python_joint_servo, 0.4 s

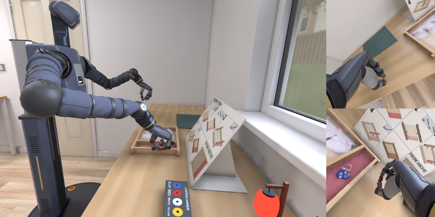R joints 52 67 -75 108 40 -51 55, 529 -319 51, 0 0 -100, 100 2 0, 10, tips 17 29 107, 18 64 108, 6 44 65, -10 42 57, -21 41 52. L joints 34 57 -30 122 51 -79 32, 502 262 176, 0 0 -100, -97 22 0, 4, tips 9 -15 124, 18 -28 115, 5 -40 120, -13 -47 121, -28 -49 109. Torso joints 673. Base. Camera 418 -974 408, 16 96 -24, 99 -16 2
right.servo_j([0.912, 1.169, -1.301, 1.890, 0.691, -0.883, 0.956])
right.gripper.move(0.010)
right.move_thumb(0.017, 0.029, 0.107)
right.move_index(0.018, 0.064, 0.108)
right.move_middle(0.006, 0.044, 0.065)
right.move_ring(-0.010, 0.042, 0.057)
right.move_little(-0.021, 0.041, 0.052)
left.servo_j([0.586, 1.003, -0.519, 2.136, 0.891, -1.380, 0.551])
left.gripper.move(0.004)
left.move_thumb(0.009, -0.015, 0.124)
left.move_index(0.018, -0.028, 0.115)
left.move_middle(0.005, -0.040, 0.120)
left.move_ring(-0.013, -0.047, 0.121)
left.move_little(-0.028, -0.049, 0.109)
torso.move(0.673)
base.move(0.000, 0.000, 0.000)

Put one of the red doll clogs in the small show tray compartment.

right.servo_j([0.945, 1.035, -1.313, 1.882, 0.602, -1.045, 1.106])
right.gripper.move(0.006)
right.move_thumb(0.017, 0.031, 0.105)
right.move_index(0.018, 0.060, 0.106)
right.move_middle(0.006, 0.045, 0.065)
left.servo_j([0.589, 1.003, -0.518, 2.136, 0.895, -1.383, 0.551])
left.gripper.move(0.005)
left.move_thumb(0.009, -0.014, 0.124)
left.move_middle(0.005, -0.039, 0.120)
left.move_little(-0.028, -0.050, 0.109)
torso.move(0.671)
